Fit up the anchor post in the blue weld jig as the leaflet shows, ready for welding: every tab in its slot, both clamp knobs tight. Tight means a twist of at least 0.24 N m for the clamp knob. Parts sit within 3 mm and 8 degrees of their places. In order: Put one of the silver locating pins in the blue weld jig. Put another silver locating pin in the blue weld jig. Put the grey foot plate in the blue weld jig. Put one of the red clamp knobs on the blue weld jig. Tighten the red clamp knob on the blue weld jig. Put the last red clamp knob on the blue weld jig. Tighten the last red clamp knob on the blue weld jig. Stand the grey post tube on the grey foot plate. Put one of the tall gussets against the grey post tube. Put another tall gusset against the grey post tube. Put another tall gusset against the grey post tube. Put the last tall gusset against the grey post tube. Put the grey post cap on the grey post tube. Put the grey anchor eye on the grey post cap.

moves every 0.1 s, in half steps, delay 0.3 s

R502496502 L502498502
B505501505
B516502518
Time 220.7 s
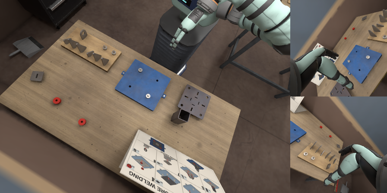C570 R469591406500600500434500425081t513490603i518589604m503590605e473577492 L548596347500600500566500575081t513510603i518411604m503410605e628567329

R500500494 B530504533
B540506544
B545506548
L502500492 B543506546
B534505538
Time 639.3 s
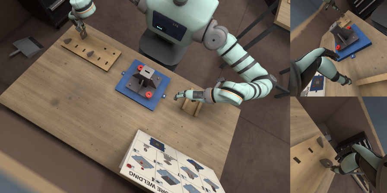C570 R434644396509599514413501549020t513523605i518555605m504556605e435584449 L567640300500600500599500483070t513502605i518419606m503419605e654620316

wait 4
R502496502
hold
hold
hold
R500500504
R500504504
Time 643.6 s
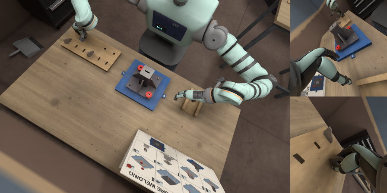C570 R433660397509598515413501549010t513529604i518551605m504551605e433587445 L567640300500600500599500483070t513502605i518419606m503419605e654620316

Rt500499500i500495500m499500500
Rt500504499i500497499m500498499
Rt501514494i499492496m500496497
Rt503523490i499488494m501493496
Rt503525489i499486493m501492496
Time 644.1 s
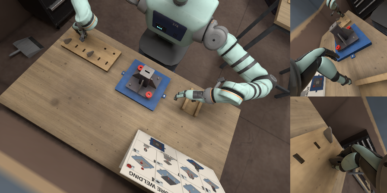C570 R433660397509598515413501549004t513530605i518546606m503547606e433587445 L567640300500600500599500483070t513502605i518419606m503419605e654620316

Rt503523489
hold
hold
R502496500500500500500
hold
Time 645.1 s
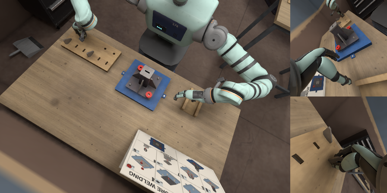C570 R433659397509598515413500550000t514532604i524544605m505546605e433587446 L567640300500600500599500483070t513502605i518419606m503419605e654620316

R526460480500486500500i495487493m499490495
R536466472500478500500
R542470468500476500500t506523489i501486494m500492496
R546472466500476500500
R546472466500474500500
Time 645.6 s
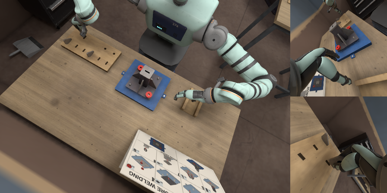C570 R438648393507599516409501541000t513533604i514546605m504544605e434583444 L567640300500600500599500483070t513502605i518419606m503419605e654620316

R546472466500474498500t501522489i498484492m500494497
R546474468500476498500
R544474468500476500500
R544474468500474500500
R544474466500474498500
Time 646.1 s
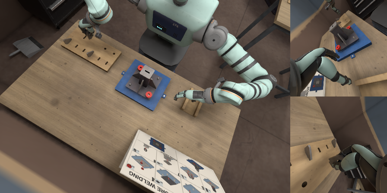C570 R451641383503598517402500518000t515533604i519546605m504545605e436575432 L567640300500600500599500483070t513502605i518419606m503419605e654620316

R542474466500476498500
R542474466498476498500
R544474466498474498500
R544474466500474500500
R542472466500476500500
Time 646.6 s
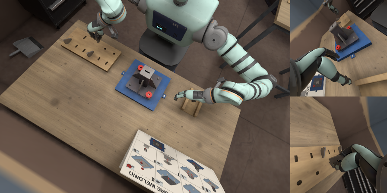C570 R463635373499598518400500493000t514533604i518546605m504545605e441569421 L567640300500600500599500483070t513502605i518419606m503419605e654620316

R542474466498476498500
R542476466498474498500
R542476466500474500500
R544476466500474500500
R544476466498474498500
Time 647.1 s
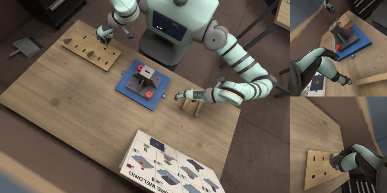C570 R475628363495598517405500469000t514533604i518546605m504545605e447564412 L567640300500600500599500483070t513502605i518419606m503419605e654620316

R544476468498476498500
R546478468500476500500
R548482466500474500500
R550486466498474498500t501522490
R552488464498474498500
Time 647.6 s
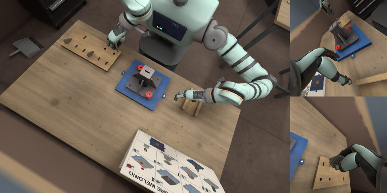C570 R487622352491598516415500447000t514533604i518546605m504545605e455560403 L567640300500600500599500483070t513502605i518419606m503419605e655620316

R550488462498474500500
R550486462498476500500
R550488462500476498500
R548488464500474498500
R546488464498474498500
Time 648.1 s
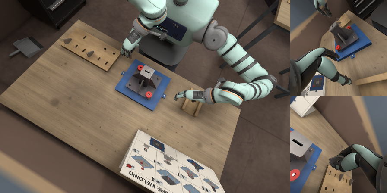C570 R503619340487598513432500426000t514533604i518546605m504545605e463558394 L567640300500600500599500483070t513502605i518419606m503419605e654620316

R548490464498474498500
R548498468498480500500
R542512476498490500500
R534518482
R522516490
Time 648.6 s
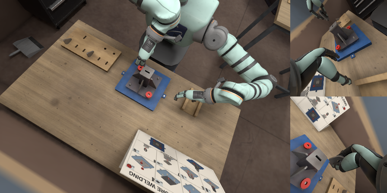C570 R516618331485598510449501414000t514533604i518546605m504545605e472559386 L567640300500600500599500483070t513502605i518419606m503419605e654620316

R510510496
hold
R500496504500498500500
R500496504
hold
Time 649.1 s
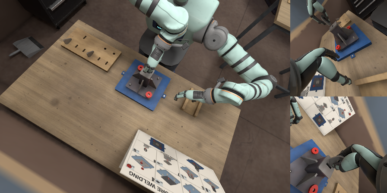C570 R521622327485598509450501413000t514533604i518546605m504545605e476561381 L567640300500600500599500483070t513502605i518419606m503419605e654620316

R500500504496496500500
R500502508490488502500
R500504510488484504500
R500506508492490504500
R500506504
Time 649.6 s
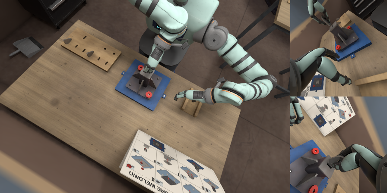C570 R522623328484599505455497411000t514533604i518546605m504545605e475561381 L567640300500600500599500483070t513502605i518419606m503419605e654620316

hold
hold
hold
hold
hold
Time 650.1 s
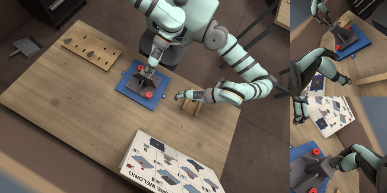C570 R522624328482598501459494409000t514532604i518546605m504545605e474561381 L567640300500600500599500483070t513502605i518419606m503419605e654620316

hold
R498498504t500522489i498485493
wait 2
Rt503523490i494489495m500490495
hold
Rt506523490m500489494
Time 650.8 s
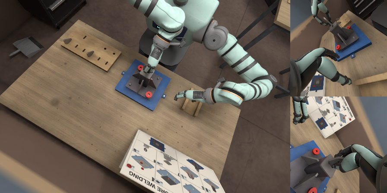C570 R521624328482598501459494409000t510532604i523541604m504548606e474561381 L567640300500600500599500483070t513502605i518419606m503419605e654620316

hold
hold
Rt507522490i499488494
Rt507519492i499490495m500490495
Rt507517493i498491495m500491495
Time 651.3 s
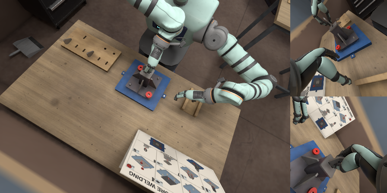C570 R521624328482598501459494409000t510533604i518544605m504547606e474561381 L567640300500600500599500483070t513502605i518419606m503419605e654620316

R500494502t506516494i496492496m500492496
Rt505515495m500493497
Rt504514495i499491497m500495498
Rt502513495i500492497
Rm500497498
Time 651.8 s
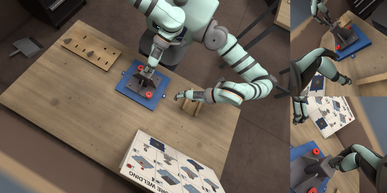C570 R521624328482598501459494409001t513532604i517546605m504545605e474561381 L567640300500600500599500483070t513502605i518419606m503419605e654620316

hold
hold
Rt501512496m500497499
hold
hold
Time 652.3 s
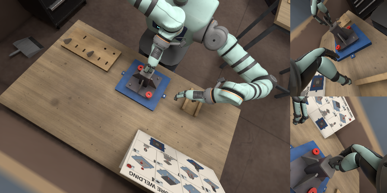C570 R521624328482598501459494409001t514532604i517546605m504545605e474561381 L567640300500600500599500483070t513502605i518419606m503419605e654620316

Ri500492497
hold
R498498504500498498500
R498498504502494492500
R498498504502492490500
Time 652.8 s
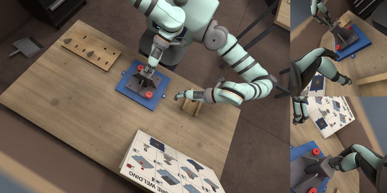C570 R521624328482598501459494409001t513532604i517546605m503545605e474561381 L567640300500600500599500483070t513502605i518419606m503419605e654620316

R498500504
hold
R500500502
R500500502t500512496
R500500504
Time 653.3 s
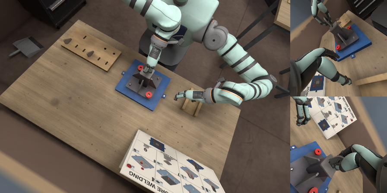C570 R521625328487599502462496407001t513532604i517546605m503545605e471563382 L567640300500600500599500483070t513502605i518419606m503419605e654620316

R498500504
R500500504
R500500504
hold
hold
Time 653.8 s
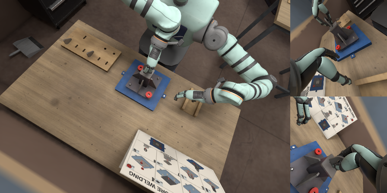C570 R521625328487599502462496407002t513532605i517546605m503545605e471563381 L567640300500600500599500483070t513502605i518419606m503419605e654620316

hold
R500498504
R500500502
R500500502
R500500502
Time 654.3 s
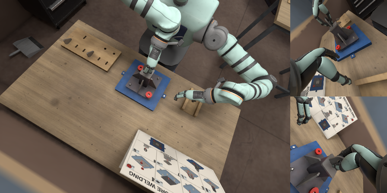C570 R521626328487599502462496407001t513532604i517546605m503545605e471563381 L567640300500600500599500483070t513502605i518419606m503419605e654620316

R500500504
R498500504
hold
R498500502
hold
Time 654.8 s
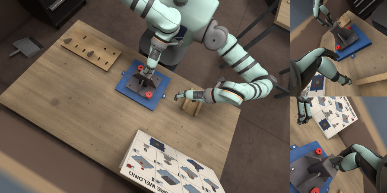C570 R521627328486599502462496407001t513532604i517546605m503545605e471564381 L567640300500600500599500483070t513502605i518419606m503419605e654620316

hold
R498496502
hold
hold
R500498504
Rt500511496i500493497
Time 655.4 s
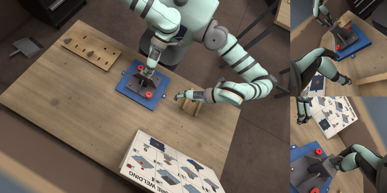C570 R521626328487599502462497407001t513532605i517546605m503545605e471564381 L567640300500600500599500483070t513502605i518419606m503419605e654620316

Rt500505499i500497499m500499500
Rt500499500i500501500m500501500
Rt500499500
Rt500498500i500502500m500502500
Rt500498500i500502500m500502500
Rt500496500i500504500m500504500
Rt500491500i500509500m500510500
Rt500488500i500512500m500513500
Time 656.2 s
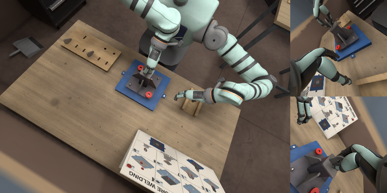C570 R521627328486599502462496407006t512530605i518549605m503548606e471564381 L567640300500600500599500483070t513502605i518419606m503419605e654620316

hold
hold
hold
hold
hold
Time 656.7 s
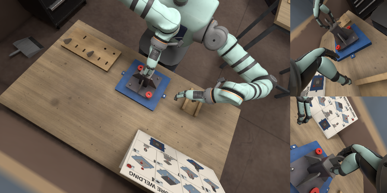C570 R521627328486599502462496407031t512518605i518561605m503561605e471564381 L567640300500600500599500483070t513502605i518419606m503419605e654620316

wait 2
R492494506t500497500i500503500m500503500 L502494504
R484490512t500492500i500508500m500509500 L506492504
R472482518t500486500i500513500m500514500 L510490508
R462472524t500484500i500516500m500516500 L512486510
R456468530 L514482510
R454470534 L518482508
